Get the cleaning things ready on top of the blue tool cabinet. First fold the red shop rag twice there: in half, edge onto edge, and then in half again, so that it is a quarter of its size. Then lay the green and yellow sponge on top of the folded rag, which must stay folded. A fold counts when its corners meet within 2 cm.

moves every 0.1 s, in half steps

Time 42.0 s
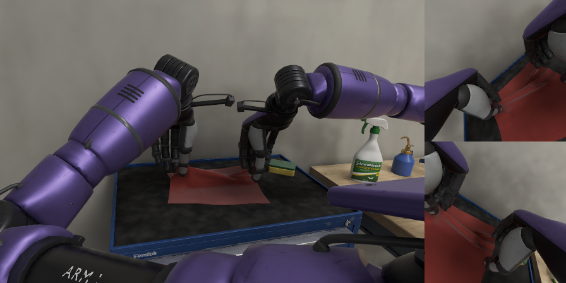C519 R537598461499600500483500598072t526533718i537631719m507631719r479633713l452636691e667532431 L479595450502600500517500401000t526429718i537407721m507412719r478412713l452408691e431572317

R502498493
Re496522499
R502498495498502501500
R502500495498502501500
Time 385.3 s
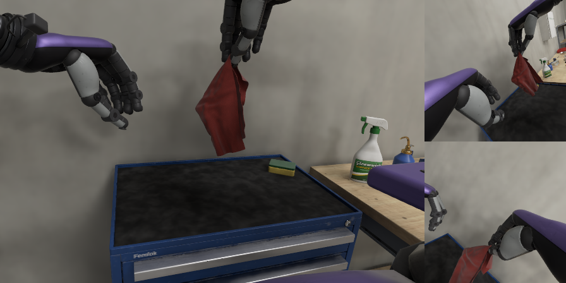C519 R512507435482593533456462581000t526572718i537594721m507588720r478588713l452591691e663462398 L448542409543585531479543412036t526449718i537387719m507387719r478386713l452382691e417539244

hold
hold
hold
hold
hold
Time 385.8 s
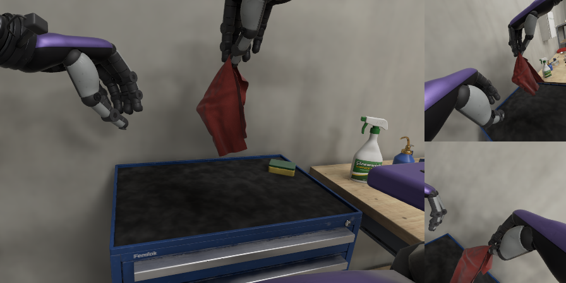C519 R512507435482593533456462581000t526572718i537594721m507588720r478588713l452591691e663462398 L448542409543585531479543412036t526449718i537387719m507387719r478386713l452382691e417539244

hold
hold
hold
hold
hold
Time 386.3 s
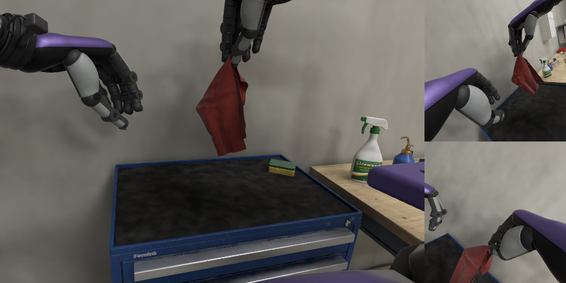C519 R512507435482593533456462581000t526572718i537594721m507588720r478588713l452591691e663462398 L448542409543585531479543412036t526449718i537387719m507387719r478386713l452382691e417539244

hold
hold
hold
hold
hold
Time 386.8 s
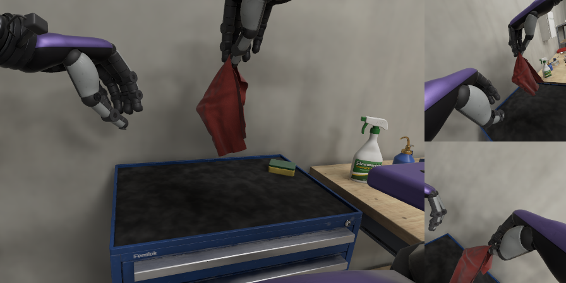C519 R512507435482593533456462581000t526572718i537594721m507588720r478588713l452591691e663462398 L448542409543585531479543412036t526449718i537387719m507387719r478386713l452382691e417539244

hold
hold
hold
hold
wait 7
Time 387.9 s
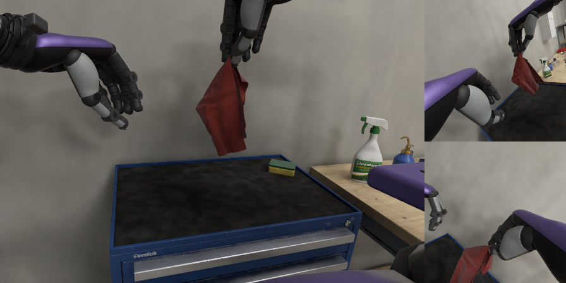C519 R512507435482593533456462581000t526572718i537594721m507588720r478588713l452591691e663462398 L448542409543585531479543412036t526449718i537387719m507387719r478386713l452382691e417539244

hold
hold
hold
hold
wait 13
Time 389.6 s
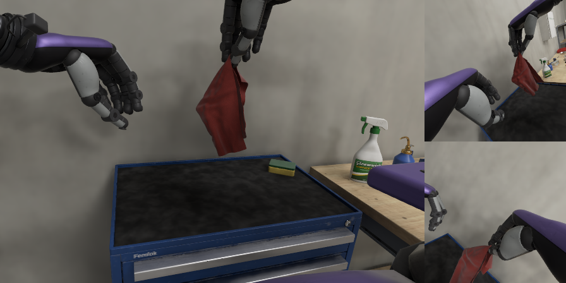C519 R512507435482593533456462581000t526572718i537594721m507588720r478588713l452591691e663462398 L448542409543585531479543412036t526449718i537387719m507387719r478386713l452382691e417539244

hold
hold
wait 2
Re493518511 Le494514536
hold
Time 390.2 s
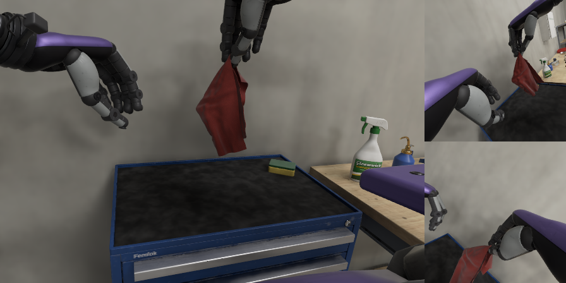C519 R512507435482593533456462581000t526572718i537594721m507588720r478588713l452591691e663462397 L449542409543585531479543412036t526449718i537387719m507387719r478386713l452382691e417540245

hold
Re490518512 Le494516536
hold
Le497520537
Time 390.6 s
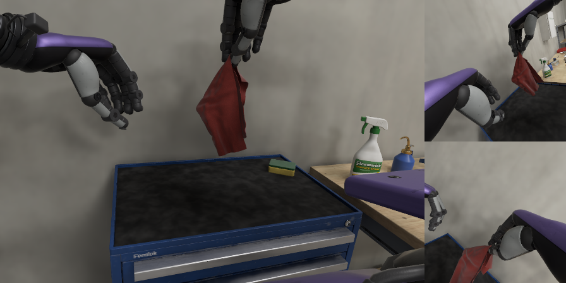C519 R512507435482593533456462581000t526572718i537594721m507588720r478588713l452591691e663462397 L449542409543585531479543412036t526449718i537387719m507387719r478386713l452382691e417541245

hold
Le496522542
hold
Le496528542
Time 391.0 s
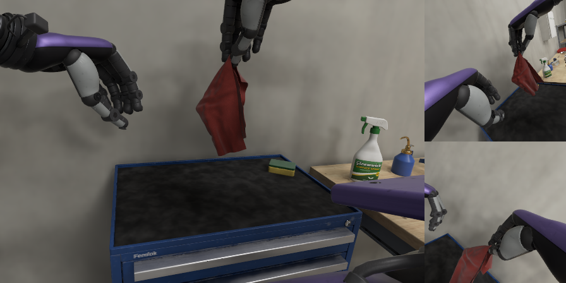C519 R512507435482593533456462581000t526572718i537594721m507588720r478588713l452591691e663462397 L448542409543585531479543412036t526449718i537387719m507387719r478386713l452382691e417543246

L501498497500500500500
Le495526544
Le496534546
hold
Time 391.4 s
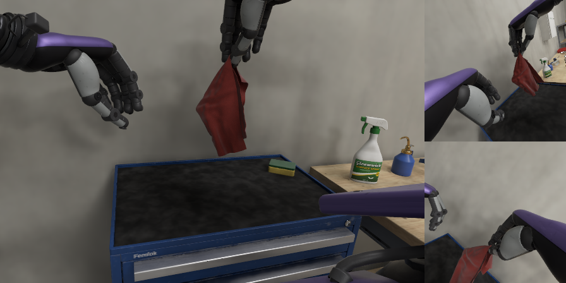C519 R512507435482593533456462581000t526572718i537594721m507588720r478588713l452591691e663462397 L449542409543585531479543412036t526449718i537387719m507387719r478386713l452382691e417545247

Le496532542
Le496538548
Le496540548
Le497542550
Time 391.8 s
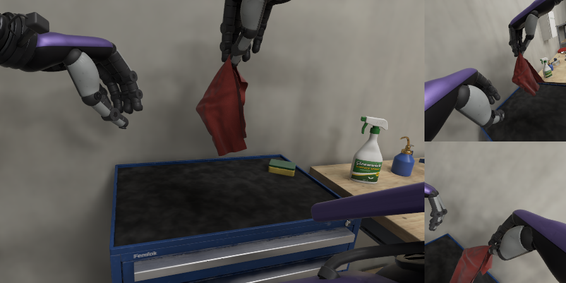C519 R512507435482593533456462581000t526572718i537594721m507588720r478588713l452591691e663462397 L448542409542585531479542412036t526449718i537387719m507387719r478386713l452382691e417547248

Le497548556
Le498550554
Le499552556
Le500552558
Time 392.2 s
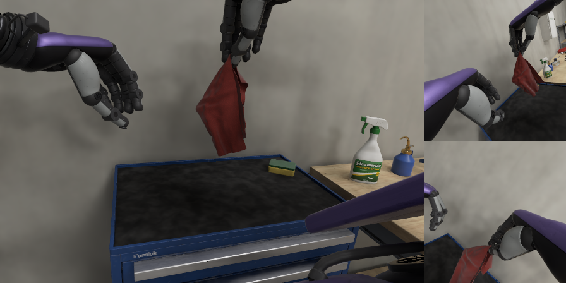C519 R512507435482593533456462581000t526572718i537594721m507588720r478588713l452591691e663462397 L449542409543585531479543412036t526449718i537387719m507387719r478386713l452382691e417552251

L500502494e500554559
L500500494e502556563
Le502556565
Le504556564
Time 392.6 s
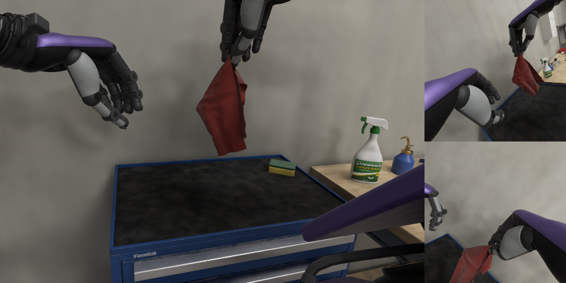C519 R512507435482593533456462581000t526572718i537594721m507588720r478588713l452591691e663462397 L449542409543585531479543412036t526449718i537387719m507387719r478386713l452382691e417558255

Le506556568
Le507554572
Le508550569
Re486536524
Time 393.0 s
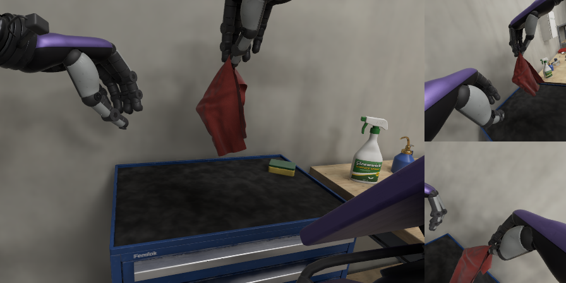C519 R512507435482593533456462581000t526572718i537594721m507588720r478588713l452591691e663462397 L448542409543585532480543412036t526449718i537387719m507387719r478386713l452382691e418567261

Re481552537
Re480558539
Re480558537
Re477560536
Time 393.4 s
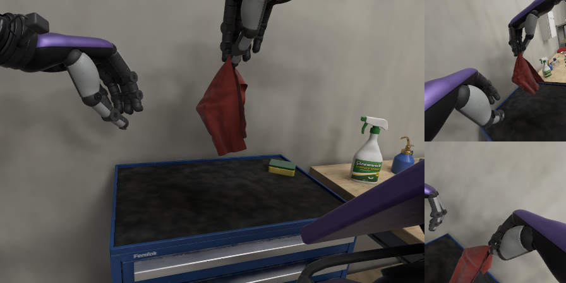C519 R512507435482592533456462581000t526572718i537594721m507588720r478588713l452591691e661470403 L449542409543585531479542412036t526449718i537387719m507387719r478386713l452382691e418568262

R499500498499500498500e476560532
R503502501499502498500e479550525 L503500497499498498500e503518533
R510506509500512500500e482528509 L514508497498496490500e508538533
R516510515500520500500e477522502 L526514501499492479500e510546522
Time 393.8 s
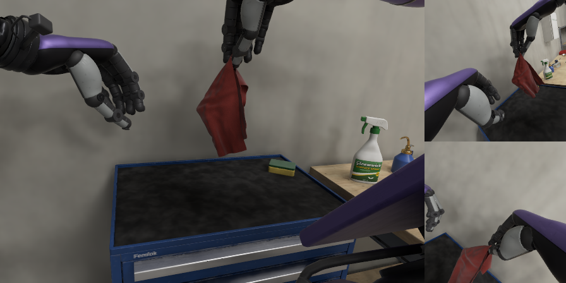C519 R514508437484593534461462584000t526572718i537594721m507588720r478588713l452591691e658476406 L451542409546583531483543411036t526449718i537387719m507387719r478386713l452382691e419570262

R523514523500528500500e469520496 L535522502498490471500
R527520528499534498500e462518488 L542526504497488467500
R529520534501538497500e458516483 L546530504496488465500
R529520532501538497500 L546528504496488465500
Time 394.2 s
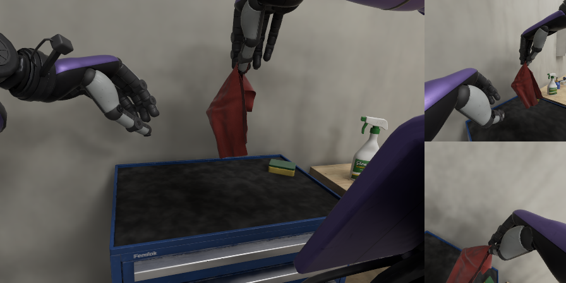C519 R520512444492593536482463591000t526572718i537594721m507589720r478588713l452591691e652477403 L461547412562571535503543410036t526449718i537387719m507387719r478386713l452382691e421579256

R529518532501536497500 L546528503496488465500
R529520532503536497500 L548528502496490465500
R529520534503538497500 L548528504496490465500
R529518532504536499500 L549528506496490465500
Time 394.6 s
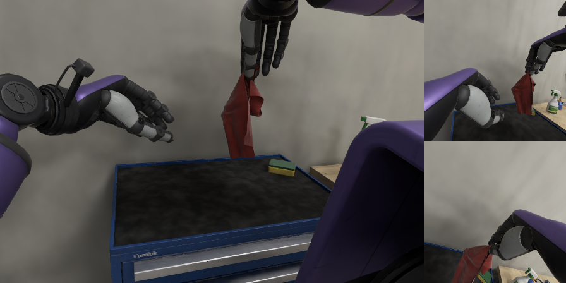C519 R527517452503593536508463593000t526572718i537594721m507589720r478588713l452591691e644478399 L471552414574554540522537410036t526449718i537387719m507387719r478386713l452382691e426590250

R525514527502532499500 L551528505496488465500
R523512522501526497500 L553528504497488467500
R519510517503520497500 L552526502497490467500
R513508512504514499500 L550528503496490465500
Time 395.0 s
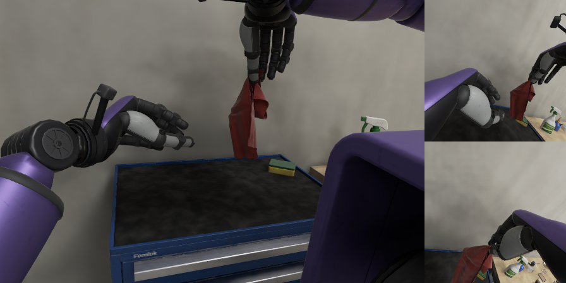C519 R531520457510593535524463590000t526572718i537594721m507589720r478588713l452591691e637481395 L482557416581534547539526412036t526449718i537387719m507387719r478386713l452382691e432600244

R509506507504510499500e475536501 L551530505496488465500
R508502504502508499500e476540504 L553528504498488467500
R504502501e482530504 L555528504497488467500
L552528502497490467500
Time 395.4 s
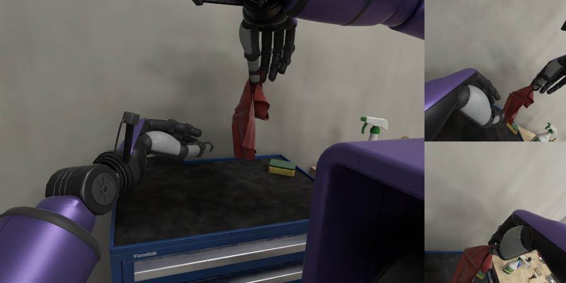C519 R532520458512593535528463589000t526572718i537594721m507589720r478588713l452591691e635484395 L493562418583514555553512416036t526449718i537387719m507387719r478386713l452382691e437607238

L548522502496490472500
L541518502496492476500
L532512501498496482500
L523508500500498487500
